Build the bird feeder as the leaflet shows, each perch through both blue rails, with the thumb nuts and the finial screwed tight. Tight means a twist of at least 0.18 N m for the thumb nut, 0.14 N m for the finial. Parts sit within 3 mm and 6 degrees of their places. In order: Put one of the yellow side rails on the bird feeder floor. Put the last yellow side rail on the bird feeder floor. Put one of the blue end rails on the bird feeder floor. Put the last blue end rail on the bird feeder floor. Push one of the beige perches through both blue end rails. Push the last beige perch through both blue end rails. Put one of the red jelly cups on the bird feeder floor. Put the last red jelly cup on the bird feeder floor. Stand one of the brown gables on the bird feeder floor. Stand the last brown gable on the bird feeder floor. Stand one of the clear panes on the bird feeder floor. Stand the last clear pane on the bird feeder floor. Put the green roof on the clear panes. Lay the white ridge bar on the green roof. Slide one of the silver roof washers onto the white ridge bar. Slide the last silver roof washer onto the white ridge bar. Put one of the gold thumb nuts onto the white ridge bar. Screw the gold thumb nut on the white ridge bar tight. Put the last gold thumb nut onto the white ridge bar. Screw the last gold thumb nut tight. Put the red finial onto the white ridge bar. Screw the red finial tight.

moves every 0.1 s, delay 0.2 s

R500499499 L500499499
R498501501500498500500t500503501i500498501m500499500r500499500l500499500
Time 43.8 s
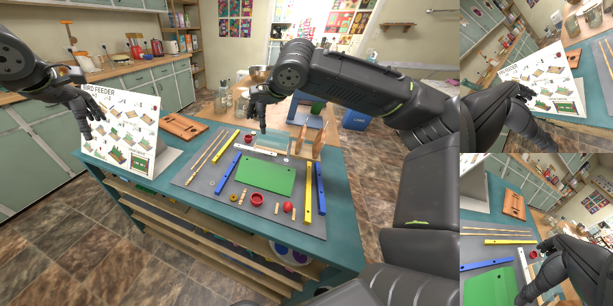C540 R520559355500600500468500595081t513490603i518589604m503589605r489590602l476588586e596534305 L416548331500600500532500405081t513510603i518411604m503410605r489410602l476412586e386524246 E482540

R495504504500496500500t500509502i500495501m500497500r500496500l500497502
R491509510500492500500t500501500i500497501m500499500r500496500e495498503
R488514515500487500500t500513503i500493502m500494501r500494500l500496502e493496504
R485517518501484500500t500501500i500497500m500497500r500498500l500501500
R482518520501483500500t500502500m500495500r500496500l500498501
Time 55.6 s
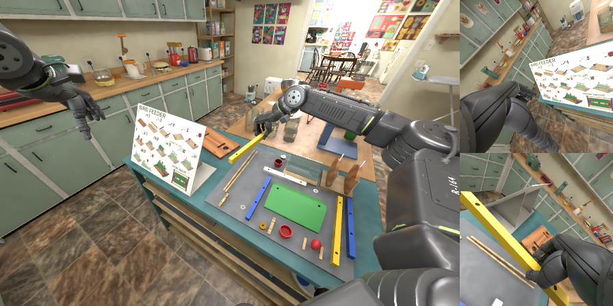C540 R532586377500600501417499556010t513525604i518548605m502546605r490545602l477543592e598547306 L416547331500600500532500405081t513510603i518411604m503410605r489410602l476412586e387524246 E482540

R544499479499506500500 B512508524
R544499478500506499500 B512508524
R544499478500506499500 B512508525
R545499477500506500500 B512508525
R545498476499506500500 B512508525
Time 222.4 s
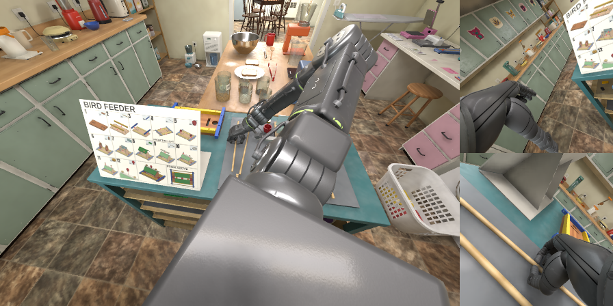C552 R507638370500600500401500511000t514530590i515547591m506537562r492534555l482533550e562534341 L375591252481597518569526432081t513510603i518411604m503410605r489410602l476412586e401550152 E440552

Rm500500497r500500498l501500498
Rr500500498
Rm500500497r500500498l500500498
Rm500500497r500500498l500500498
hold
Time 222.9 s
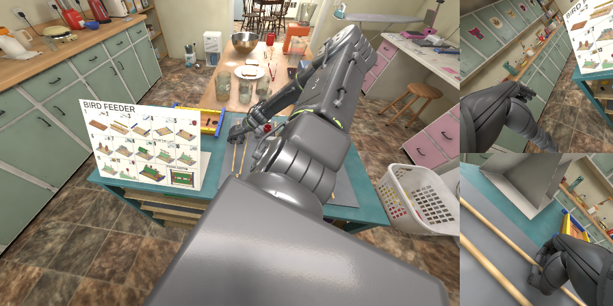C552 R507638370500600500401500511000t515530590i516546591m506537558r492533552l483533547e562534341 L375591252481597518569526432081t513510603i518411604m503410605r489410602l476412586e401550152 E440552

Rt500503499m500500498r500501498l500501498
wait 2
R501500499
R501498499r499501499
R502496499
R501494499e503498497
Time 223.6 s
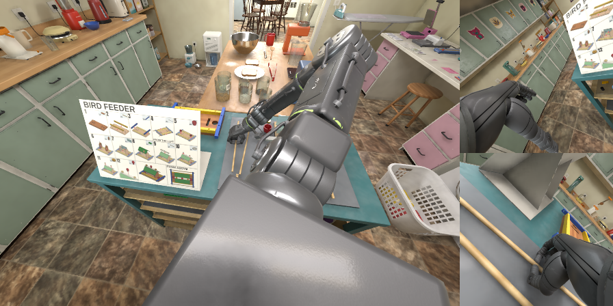C552 R507638370500600500401500511000t515530590i516546591m506537554r492534549l482534544e562534341 L375591252481597518569526432081t513510603i518411604m503410605r489410602l476412586e401550152 E440552

R501493499
R500492499
R500492499
R500492499
R500492499
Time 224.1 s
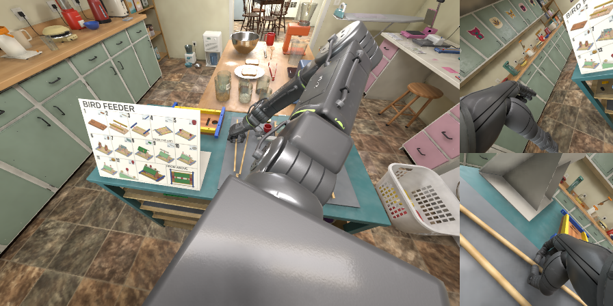C552 R507635370500600500401500511000t515530590i516546591m506537554r491535548l482534544e563532340 L375591252481597518569526432081t513510603i518411604m503410605r489410602l476412586e401549152 E440552

R500492499
R500492499
R500492499
R500493499
R500495499
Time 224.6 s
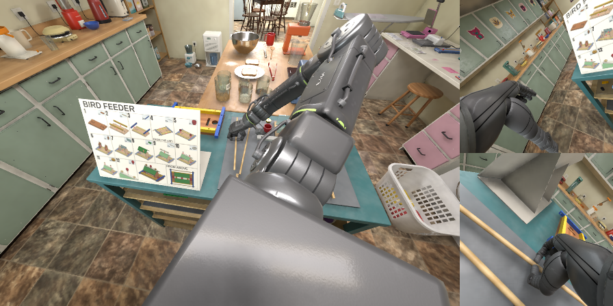C552 R507632370500600500401500511000t515530590i516546591m506537554r491535548l482534544e563530339 L375591252481597518569526432081t513510603i518411604m503410605r489410602l476412586e401549152 E440552

R500497499
hold
hold
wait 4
R501497499500502500500
R501495499500503500500t501504499i500496498
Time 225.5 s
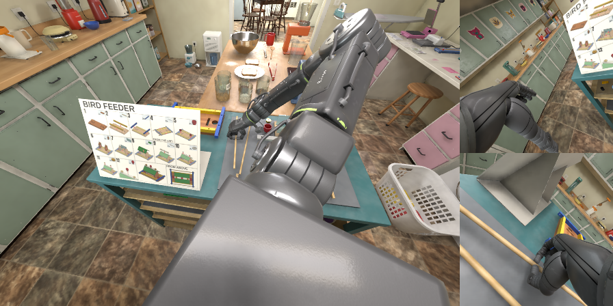C552 R506630370500600500401500511000t515530590i516546591m506537554r491535548l482534544e563528339 L375591252481597518569526432081t513510603i518411604m503410605r489410602l476412586e401549152 E440552

R501492498500506499500
R501490498500508499500
R502488497500509499500
R502487498500510499500
R503488498499510498500
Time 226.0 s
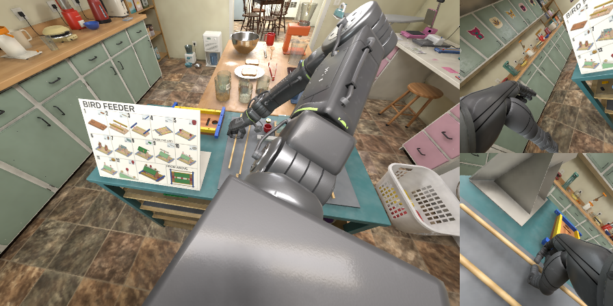C552 R507627370501600500402501518000t515531590i516546592m506537554r491535548l482534544e563526338 L375591252481597518569526432081t513510603i518411604m503410605r489410602l476412586e401549152 E440552

R503489498499510498500
R503492499499511498500
R502495499498513498500
R501498499498515498500
R501499499498515498500
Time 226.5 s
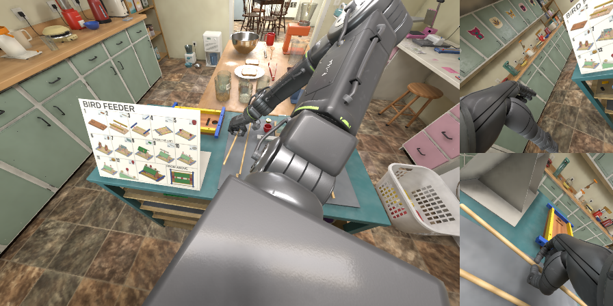C552 R508623370504600499406504534000t515531590i516546592m506537554r491535548l482534544e562519335 L375591252481597518569526432081t513510603i518411604m503410605r489410602l476412586e401549152 E440552

R501499500498515498500
R501499500498515498500
R501499500498515498500
R501498500498515498500
R502498500498515498500
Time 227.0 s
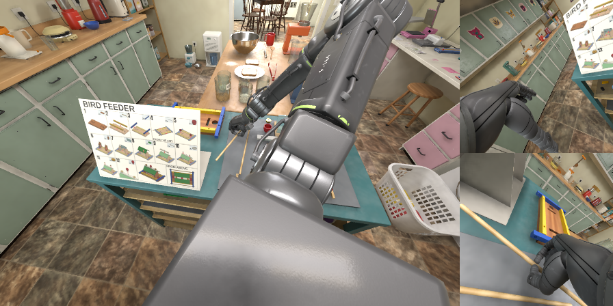C552 R508623370506600494417509555000t515531590i516546592m506537554r491535548l482534544e559516336 L375591252481597518569526432081t513510603i518411604m503410605r489410602l476412586e401549152 E440552

R501498500498515498500
R501499500498516498500
R501499500498515498500
R501499499498515498500
R501498499498515498500
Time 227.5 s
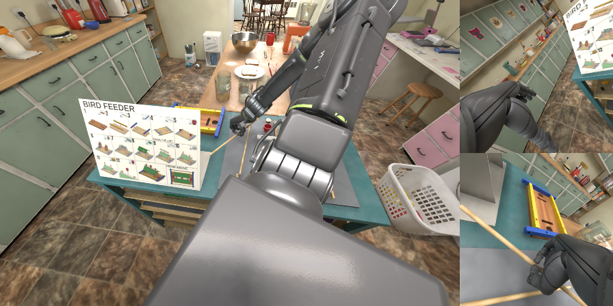C552 R508622370507599489432513572000t515531590i516546592m506537554r491535548l482534544e555514336 L375591252481597518569526432081t513510603i518411604m503410605r489410602l476412586e401549152 E440552

R502499500497515498500
R502499500497515498500
R502499500498515498500
R502498500498515498500
R502498500498515498500e483493503
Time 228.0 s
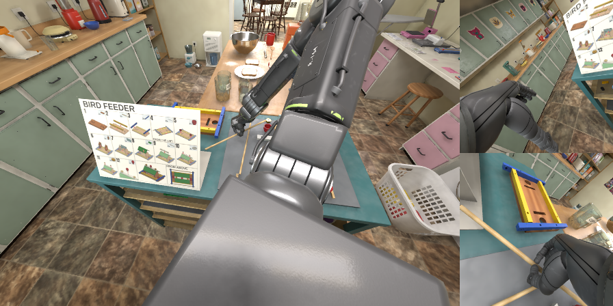C552 R509622370507598483451519585000t515531590i516546592m506537554r491535548l482534544e550511337 L375591252481597518569526432081t513510603i518411604m503410605r489410602l476412586e401549152 E440552

R501499499498516498500
R501499499498516497500
R503499499498515498500
R510500500497514499500
R517502500497514499500
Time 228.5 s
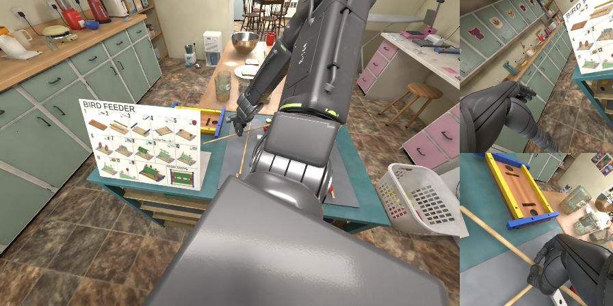C552 R509622371506597478474523594000t515531590i516546592m506537554r491535548l482534544e544509338 L375591252481597518569526432081t513510603i518411604m503410605r489410602l476412586e401549152 E440552

R523503500497514500500
R525503500497513500500
R525503500498513500500t500503499i501495497
R525503500498513499500
R524503498497513499500
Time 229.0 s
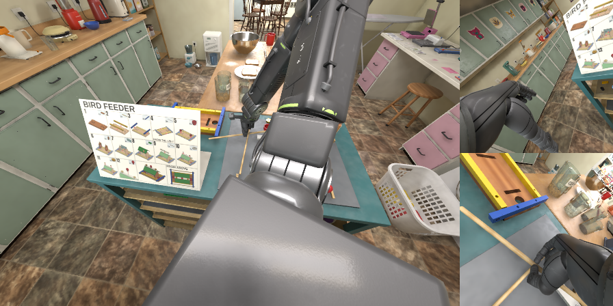C552 R517623371501596473494527596000t515531590i516546592m506537554r491535548l482534544e543508338 L375591252481597518569526432081t513510603i518411604m503410605r489410602l476412586e401549152 E440552

R523504497497513500500
R519507497498510500500
R514510498499507500500
R510511500500504500500
R509511500500503500500
